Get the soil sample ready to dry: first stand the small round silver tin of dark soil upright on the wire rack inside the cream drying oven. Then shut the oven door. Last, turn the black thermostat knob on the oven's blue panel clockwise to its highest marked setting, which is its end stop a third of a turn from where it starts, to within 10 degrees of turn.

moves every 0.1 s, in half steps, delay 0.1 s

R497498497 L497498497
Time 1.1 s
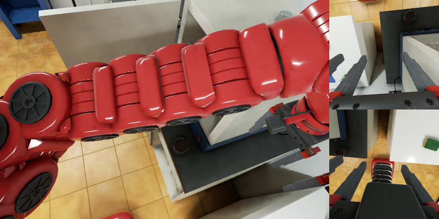C558 R578601252500600500534500406080e550539212 L568601286500600500466500594080e519539285

L497496497498498498500
L496492499495496495500
L496486501492492492500
L493480503486488489500
L493474503481484484500
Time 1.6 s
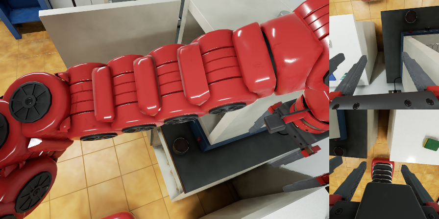C558 R578601252500600500534500406080e550539212 L568600287503600497463504593080e516541288

L491468504476480480500
L487466503470478479500
L485464505466478478500
L485462505466478478500
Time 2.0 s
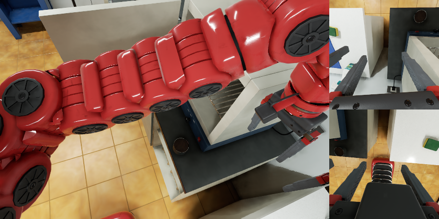C558 R578601252500600500534500406080e550539212 L566596288514598484454521587080e508543297

R499498496 L484464509465480480500
L484468509463480480500e444526557
L485468511463482480500e443524555
L485470511462482479500e441524553
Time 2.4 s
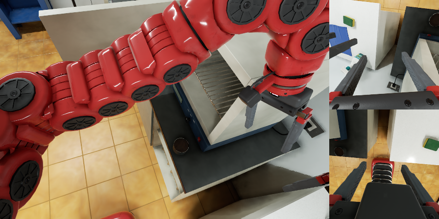C558 R578601252500600500534500406080e550539212 L564591289526592470449540576080e501547304

L486474509461484481500e442528551
L487474514461484481500
L488474516461484481500
L488474518462486479500
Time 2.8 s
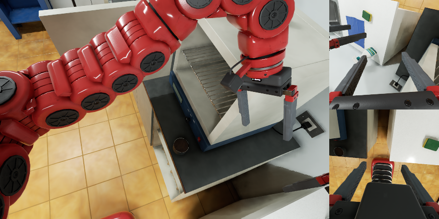C558 R578601252500600500534500406080e550539212 L562587291539580454447560560080e491551312

L488480516462488479500
L489484514462490477500
L489484514462492477500
L489486514462492475500
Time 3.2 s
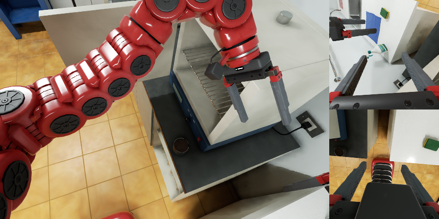C558 R578601252500600500534500406080e550539212 L560583295553561441452579538080e484566318

L488488516462492475500
L489492514463492473500
L488494516465492472500
L487498514465492472500
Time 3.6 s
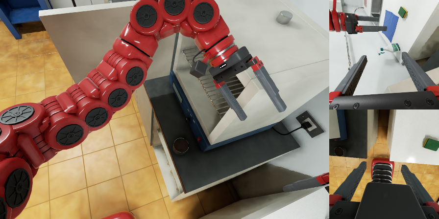C558 R578601252500600500534500406080e550539212 L559581298562542434461590520080e481577319

L483502513468492470500
L479508514468490470500
L470516514470488469500
L464534515469484475500
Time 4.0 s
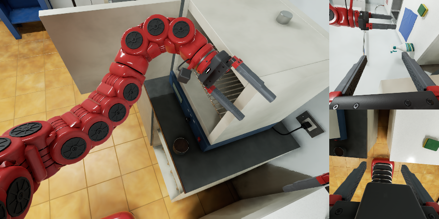C558 R578601252500600500534500406080e550539212 L557582301571517431477597501080e477593317

L456552515469478481500
L456570515469474493500e480620430
L462584516471472504500e475612435
L470588516470472514500e469598446
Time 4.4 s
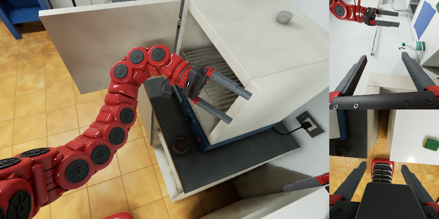C558 R578601252500600500534500406080e550540212 L549592305581496441489597479080e473617304

L474584515471474520500e458582458
L479582510472476525500e448568464
L480580508474478527500e448558468
L484576509472478527500e451552473
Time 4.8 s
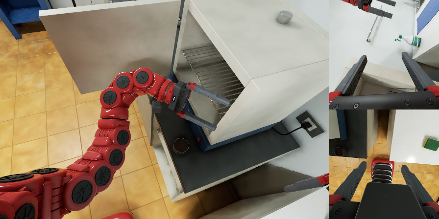C558 R578601252500600500534500406080e550539212 L545606308589497455483590461080e466630297

L488574510470480526500e452546475
L490572510468478524500
L488572508470478524500
L486570509471476522500
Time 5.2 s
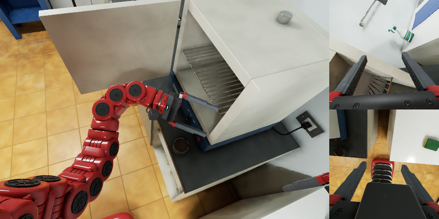C558 R578601252500600500534500406080e550539212 L543619310594504466476579443080e458637292

L486572509469478522500
L485574511467476519500
L483572511467476519500
L484572509468474517500
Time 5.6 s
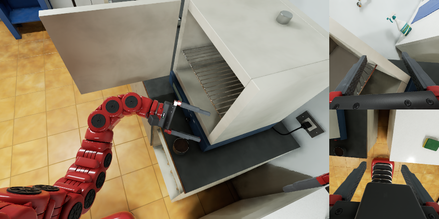C558 R578601252500600500534500406080e550539212 L541631312597511477476564427080e454641285

L485570505468474517500
L483570504468472516500
L481568504468472514500e488522444
L477568503469470512500
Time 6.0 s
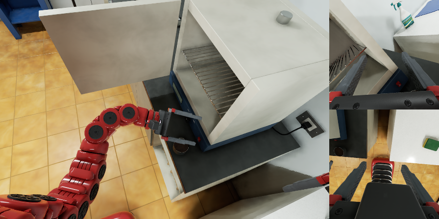C558 R578601252500600500534500406080e550539212 L538644314598517489482547414080e450645277

L476568505469468512500
L474568505471468510500
L475568503472468508500
L475566501472466506500e494520435
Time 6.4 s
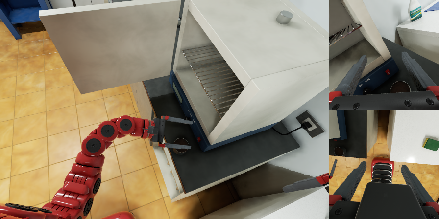C558 R578601252500600500534500406080e550539212 L535654315597522501494532405080e448648269

L476564497470466506500
L476562497471464504500
L474560496472464504500
L471554500477466503500e503508439
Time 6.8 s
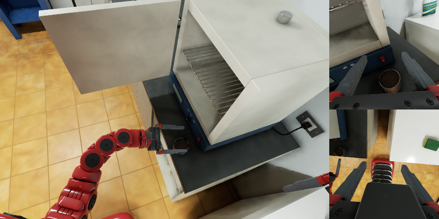C558 R578601252500600500534500406080e550539212 L531666315595528517514513402080e446652256

L470550498479470504500
L471540500483474502500
L478530499487480503500
L484520499493486503500
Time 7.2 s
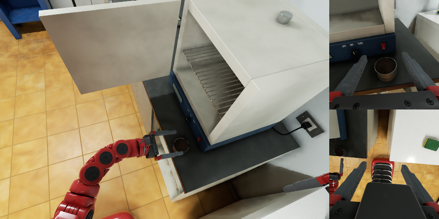C558 R578601252500600500534500406080e550539212 L527674315591532528528503404080e446652249

L490510498
hold
hold
hold
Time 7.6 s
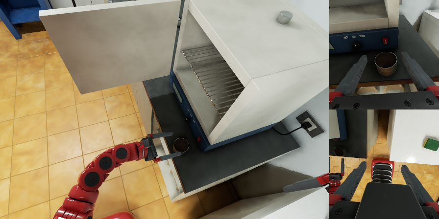C558 R578601252500600500534500406080e550539212 L525677315588534532534501406080e446653246

hold
hold
L498496498
L497494497
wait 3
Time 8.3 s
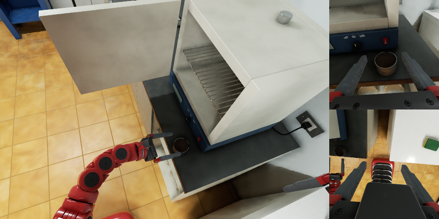C558 R578601252500600500534500406080e550539212 L525676315588534532534501406080e446652246

L500498500
L504504501
L507512504
L513522505498500498500
L519532506
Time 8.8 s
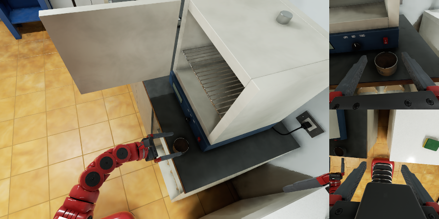C558 R578601252500600500534500406080e550539212 L526678315589533532534501406080e446653247

L525538506501500496500
L527540508
L527538510503498497500e525512516
L527538510
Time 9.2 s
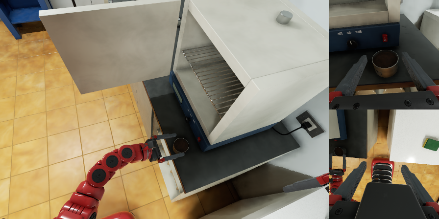C558 R578601252500600500534500406080e550539212 L531685317589531532534500406080e449655250

L523534507500500498500
L521530507
L515522505
L511518505500498500500
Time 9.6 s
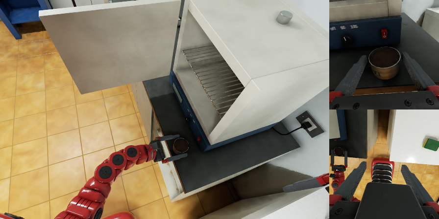C558 R578601252500600500534500406080e550539212 L535691318590530532534500406080e452657253

hold
hold
hold
hold
L498498498500502500494
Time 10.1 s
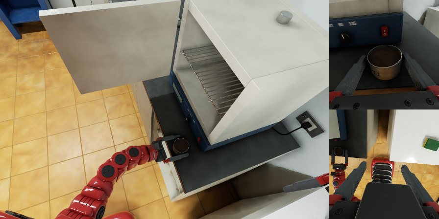C558 R578601252500600500534500406080e550539212 L536692319590530533535500406080e453657253

hold
hold
L498498498500500500494
hold
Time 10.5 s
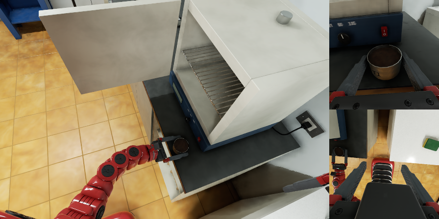C558 R578601252500600500534500406080e550539212 L536692319590530532534500406068e453657254

L498498498500500500494
hold
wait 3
L500490498
L500482498
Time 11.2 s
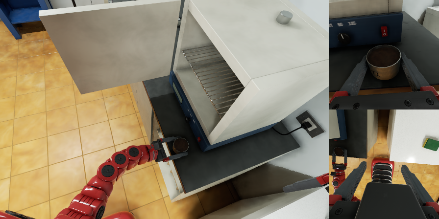C558 R578601252500600500534500406080e550539212 L536692319590530532534500406068e453657253

L500470500
L498462500
L496452501e503492495
L495442503
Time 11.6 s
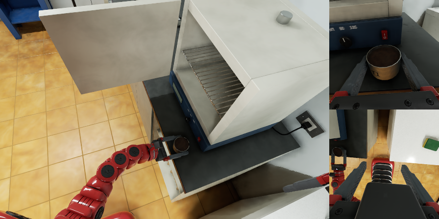C558 R578601252500600500534500406080e550539212 L536688319590530532534500406068e452656253

L494428509
L493422513
L492418517e504480511
L490418518500500498500
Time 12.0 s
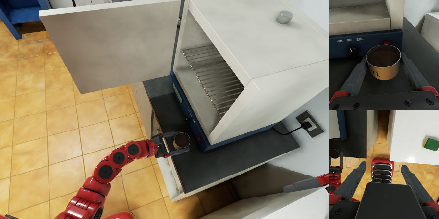C558 R578601252500600500534500406080e550539212 L535677320589531533534500406068e452653253

L489416520
L487418520
L489420520e511476525
L490420527
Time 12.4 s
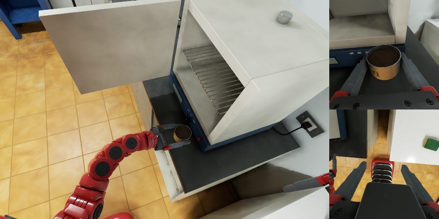C558 R578601252500600500534500406080e550539212 L533665323590530533534500406068e452650255

L490420527
L491418531
L491418531e519474545
L495420532
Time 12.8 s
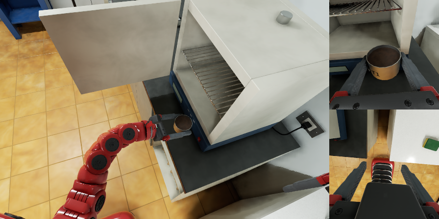C558 R578601252500600500534500406080e550539212 L532653328589530533535500406068e454646260

L495420534
L495422534
L498422538e518466557
L501426541
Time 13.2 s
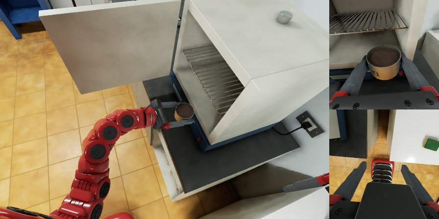C558 R578601252500600500534500406080e550539212 L531640333590530533534500406068e457641268

L511430545
L518436547
L527448545e528466557
L528464539
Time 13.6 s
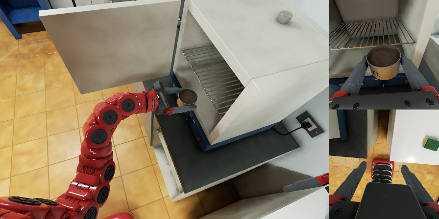C558 R578601252500600500534500406080e550539212 L534628342590530532534499406068e461634282

L529476529
L524488520
L517494508
L508496502
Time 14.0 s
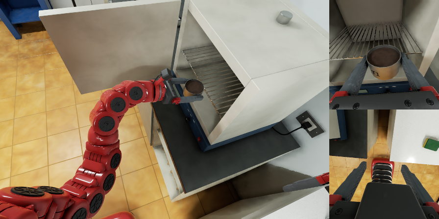C558 R578601252500600500534500406080e550539212 L539624347590530532534499406068e464631286

hold
hold
L504496501
L511494505
L523494509e502498521
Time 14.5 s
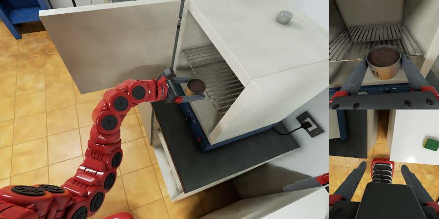C558 R578601252500600500534500406080e550539212 L540624348590530533534499406068e465631286

L532494511
L544494516
L551496517
L557498519
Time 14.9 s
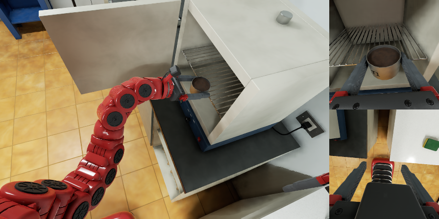C558 R578601252500600500534500406080e550539212 L545624350590530532534500406068e466631290

L561496521
L561496521
L563500520
L563496520
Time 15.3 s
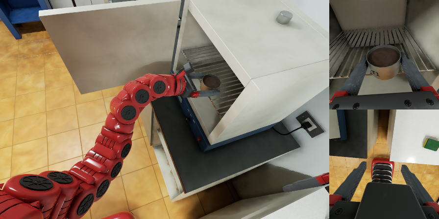C558 R578601252500600500534500406080e550539212 L556625355590530532534499406068e473627296

L561496519
L558498517
L551496517
L543502511
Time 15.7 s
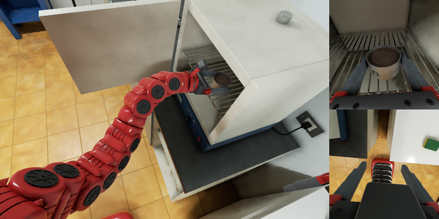C558 R578601252500600500534500406080e550539212 L567624359590530532534499406068e479624300

L535502510
L523504505
L516506503
hold
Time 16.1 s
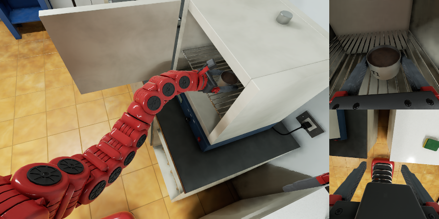C558 R578601252500600500534500406080e550539212 L573626361590530532534499406068e483623301

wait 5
L499494496
hold
hold
L499496496
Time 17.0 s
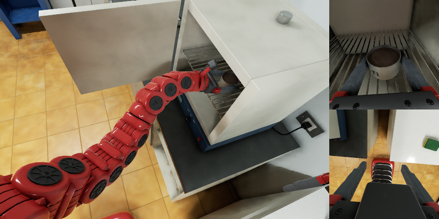C558 R578601252500600500534500406080e550539212 L573626361590530533534500406068e483623301

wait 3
L497498495
L497500497
L498502498
L498502498
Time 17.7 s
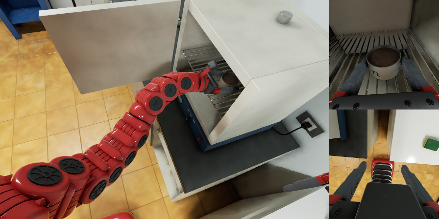C558 R578601252500600500534500406080e550539212 L573627361590530532534500406068e483623301

L498502498
L498502498
L498500498
L498500498
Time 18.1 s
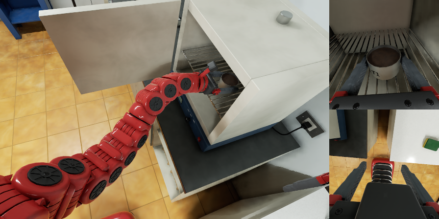C558 R578601252500600500534500406080e550539212 L573628361590530532534500406068e483623301

L498502498
L498502498
L498502498
L498502498
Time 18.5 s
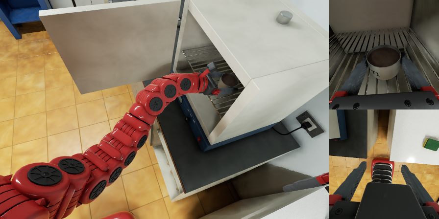C558 R578601252500600500534500406080e550539212 L573629361590530533534500406068e483624301

L499502496
L499502496
L498496498
L499496496
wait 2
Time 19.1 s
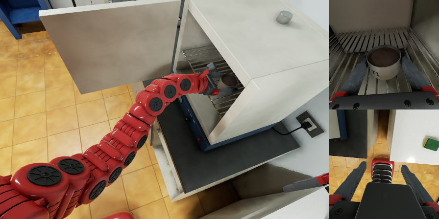C558 R578601252500600500534500406080e550539212 L573629361590530533534500406068e483624301

hold
hold
L498496498500500500514
hold
hold
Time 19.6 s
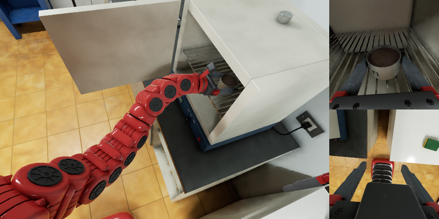C558 R578601252500600500534500406080e550539212 L574629361590530533534500406074e483624301

hold
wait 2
L489496494
L480494489
L468490485
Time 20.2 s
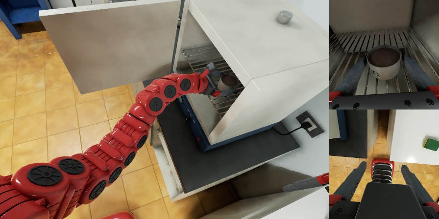C558 R578601252500600500534500406080e550539212 L573629361590530533534499406080e482624300

L459486481
L446486476
L435490471500502500500
L428490472
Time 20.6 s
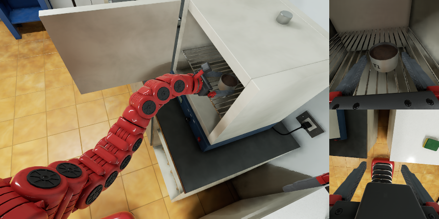C558 R578601252500600500534500406080e550539212 L566628358590530533535500406080e476627298

L426490472e456518478
L427492470
L427492470
L438490476
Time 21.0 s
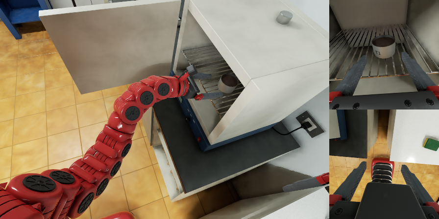C558 R578601252500600500534500406080e550539212 L554626354590530533535500406080e468630293

L451496479
L470496487
hold
hold
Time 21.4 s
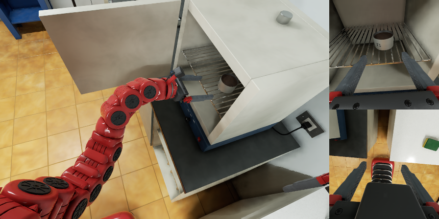C558 R578601252500600500534500406080e550539212 L546626351590530533534500406080e463631292

hold
L486500497498500500494
L472502498496500499500
L453506500492500498500e478506497
